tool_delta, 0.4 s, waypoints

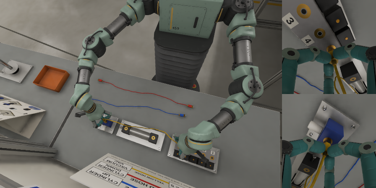R -303 797 219, 9 99 -12, 33 8 94, 8, tips 0 -15 132, 5 3 129, -13 8 133. L 115 802 72, -14 99 -2, -33 -7 -94, 9, tips 0 16 132, 4 -3 128, -13 -8 132. Base. Camera 883, -10 90 42, 99 11 0

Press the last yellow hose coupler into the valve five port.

R501502506499500500492t500511493i493496495m514488487 L501499508500500500491t500490494i494504495m512510490 B500500500
